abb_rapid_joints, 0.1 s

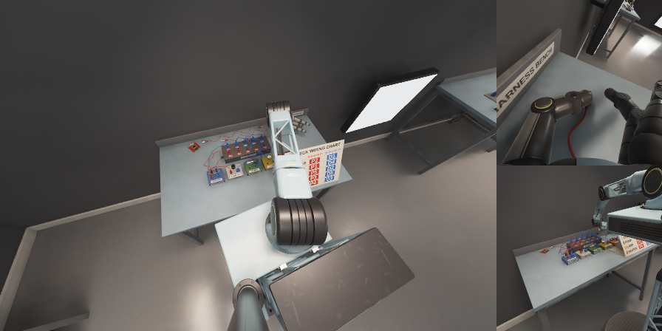R joints 23 89 -8 49 101 -48 24, 808 -614 905, -1 -87 -48, -96 -13 24, 25, tips 0 10 161, 30 126 155, 0 58 178, -30 125 156. Torso joints 753. Camera 4 175 1890, 49 -21 -85, -40 -92 0
MoveAbsJ [22.9,89.5,-8.0,49.4,100.7,-48.3,24.1], vmax, fine, tool0;
g_MoveTo 24.7;
Set_thumb [0.0,10.3,160.7];
Set_index [30.3,126.4,155.3];
Set_middle [0.0,58.3,178.3];
Set_ring [-30.3,125.4,156.4];
Set_torso [753.0];

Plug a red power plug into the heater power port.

MoveAbsJ [23.7,92.6,-7.8,44.4,101.0,-49.2,22.7], vmax, fine, tool0;
g_MoveTo 25.0;
Set_thumb [0.0,10.5,160.6];
Set_index [30.3,126.5,155.2];
Set_middle [0.0,59.0,177.8];
Set_ring [-30.3,127.6,154.2];
